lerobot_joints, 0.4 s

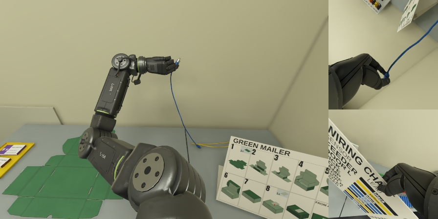R joints 5 126 -26 41 137 -81 -21, 286 -725 1404, -16 11 -98, 83 -52 -19, 0, tips 13 34 104, 18 44 105, 4 43 104, -10 42 103, -23 41 92. L joints -56 37 112 93 -45 73 41, 140 663 1380, 81 58 2, -58 81 0, 3, tips 13 -28 104, 13 -49 105, 6 -38 53, -9 -35 47, -18 -35 43. Torso joints 873. Base. Head 86 34. Camera 56 87 1562, 6 82 -56, 100 -7 0
{"right_j1.pos": 5.0, "right_j2.pos": 125.7, "right_j3.pos": -25.8, "right_j4.pos": 41.2, "right_j5.pos": 137.3, "right_j6.pos": -80.8, "right_j7.pos": -21.0, "right_grip.pos": 0, "right_thumb_x.pos": 12.9, "right_thumb_y.pos": 33.7, "right_thumb_z.pos": 103.9, "right_index_x.pos": 18.0, "right_index_y.pos": 43.5, "right_index_z.pos": 105.0, "right_middle_x.pos": 4.0, "right_middle_y.pos": 43.2, "right_middle_z.pos": 104.0, "right_ring_x.pos": -10.1, "right_ring_y.pos": 41.8, "right_ring_z.pos": 102.8, "right_little_x.pos": -22.8, "right_little_y.pos": 40.8, "right_little_z.pos": 91.5, "left_j1.pos": -56.3, "left_j2.pos": 36.8, "left_j3.pos": 111.6, "left_j4.pos": 93.4, "left_j5.pos": -45.4, "left_j6.pos": 73.1, "left_j7.pos": 41.3, "left_grip.pos": 3, "left_thumb_x.pos": 13.3, "left_thumb_y.pos": -27.9, "left_thumb_z.pos": 103.7, "left_index_x.pos": 13.2, "left_index_y.pos": -48.9, "left_index_z.pos": 105.3, "left_middle_x.pos": 5.7, "left_middle_y.pos": -37.7, "left_middle_z.pos": 52.9, "left_ring_x.pos": -8.8, "left_ring_y.pos": -35.3, "left_ring_z.pos": 47.5, "left_little_x.pos": -18.4, "left_little_y.pos": -35.3, "left_little_z.pos": 42.7, "t1.pos": 873.5, "forward.pos": 0.0, "left.pos": 0.0, "turn_left.pos": 0.0, "pan.pos": 85.9, "tilt.pos": 34.4}

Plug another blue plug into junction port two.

{"right_j1.pos": 4.6, "right_j2.pos": 125.6, "right_j3.pos": -25.6, "right_j4.pos": 40.5, "right_j5.pos": 137.4, "right_j6.pos": -81.1, "right_j7.pos": -21.4, "right_grip.pos": 0, "right_thumb_x.pos": 14.3, "right_thumb_y.pos": 63.7, "right_thumb_z.pos": 86.9, "right_index_x.pos": 15.7, "right_index_y.pos": 22.1, "right_index_z.pos": 92.6, "right_middle_x.pos": 4.2, "right_middle_y.pos": 38.9, "right_middle_z.pos": 102.1, "right_ring_x.pos": -9.6, "right_ring_y.pos": 38.8, "right_ring_z.pos": 101.5, "right_little_x.pos": -22.5, "right_little_y.pos": 39.3, "right_little_z.pos": 91.1, "left_j1.pos": -56.3, "left_j2.pos": 36.6, "left_j3.pos": 111.8, "left_j4.pos": 93.7, "left_j5.pos": -45.4, "left_j6.pos": 73.1, "left_j7.pos": 41.5, "left_grip.pos": 0, "left_thumb_x.pos": 13.8, "left_thumb_y.pos": -39.7, "left_thumb_z.pos": 99.7, "left_index_x.pos": 15.2, "left_index_y.pos": -36.5, "left_index_z.pos": 100.4, "left_middle_x.pos": 5.7, "left_middle_y.pos": -37.7, "left_middle_z.pos": 52.9, "left_ring_x.pos": -8.9, "left_ring_y.pos": -35.5, "left_ring_z.pos": 47.4, "left_little_x.pos": -18.0, "left_little_y.pos": -35.3, "left_little_z.pos": 42.6, "t1.pos": 873.6, "forward.pos": -0.5, "left.pos": -4.1, "turn_left.pos": -0.3, "pan.pos": 85.8, "tilt.pos": 34.4}
